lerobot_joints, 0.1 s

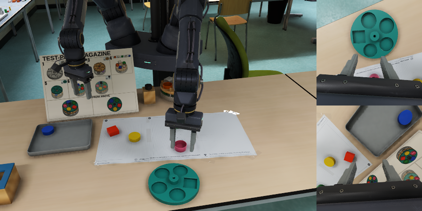R joints -26 61 -12 72 -10 55 31, 557 -19 185, 0 0 -100, -8 -100 0, 60. L joints 18 58 -13 59 -6 47 -10, 612 440 128, 15 3 -99, 19 -98 0, 52. Torso joints 580. Base. Camera 1254 715 722, -74 -41 -53, -47 88 -3
{"right_j1.pos": -26.5, "right_j2.pos": 61.2, "right_j3.pos": -12.1, "right_j4.pos": 72.0, "right_j5.pos": -10.2, "right_j6.pos": 54.5, "right_j7.pos": 31.1, "right_grip.pos": 55, "left_j1.pos": 18.0, "left_j2.pos": 58.4, "left_j3.pos": -13.3, "left_j4.pos": 58.7, "left_j5.pos": -6.4, "left_j6.pos": 46.8, "left_j7.pos": -10.2, "left_grip.pos": 48, "t1.pos": 580.5, "forward.pos": 0.0, "left.pos": 0.0, "turn_left.pos": 0.0}

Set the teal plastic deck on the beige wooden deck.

{"right_j1.pos": -26.5, "right_j2.pos": 61.2, "right_j3.pos": -12.1, "right_j4.pos": 71.9, "right_j5.pos": -10.1, "right_j6.pos": 54.5, "right_j7.pos": 31.1, "right_grip.pos": 55, "left_j1.pos": 17.5, "left_j2.pos": 65.1, "left_j3.pos": -14.3, "left_j4.pos": 50.7, "left_j5.pos": -5.3, "left_j6.pos": 47.4, "left_j7.pos": -4.9, "left_grip.pos": 45, "t1.pos": 580.5, "forward.pos": 0.0, "left.pos": 0.0, "turn_left.pos": 0.0}
